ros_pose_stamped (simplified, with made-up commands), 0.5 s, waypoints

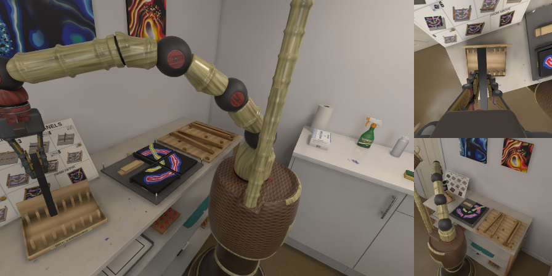R 547 570 1113, -1 -2 -100, -26 -96 2, 17. Base. Camera -115 752 1515, 42 -79 -45, -86 -51 10
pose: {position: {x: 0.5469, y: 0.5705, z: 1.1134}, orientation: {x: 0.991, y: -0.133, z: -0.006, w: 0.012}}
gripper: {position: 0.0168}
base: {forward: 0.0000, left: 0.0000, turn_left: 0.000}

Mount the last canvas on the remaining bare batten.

pose: {position: {x: 0.5476, y: 0.5744, z: 1.1128}, orientation: {x: 0.991, y: -0.133, z: -0.005, w: 0.011}}
gripper: {position: 0.0090}
base: {forward: -0.0021, left: -0.0327, turn_left: 0.000}
